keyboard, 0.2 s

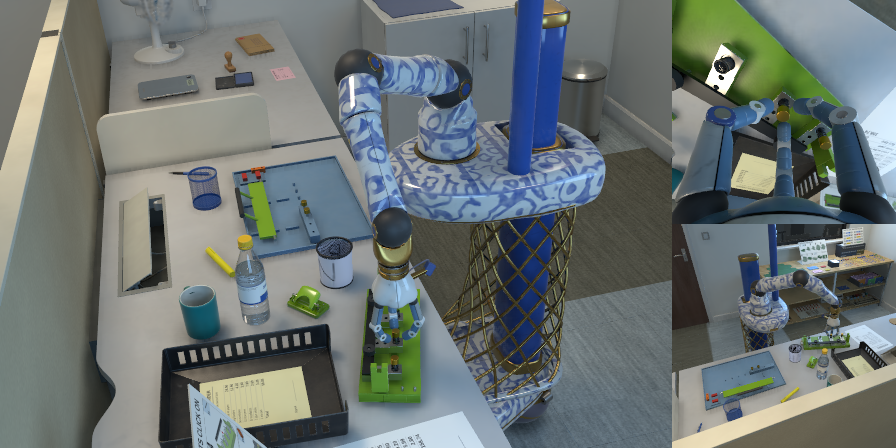R 56 1028 1193, 1 100 0, 9 0 -100, 27, tips 0 -22 146, 18 10 146, -19 11 147. Base. Camera 1106, -3 54 84, 100 6 0

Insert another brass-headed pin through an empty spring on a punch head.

> r7 index 1 1 0
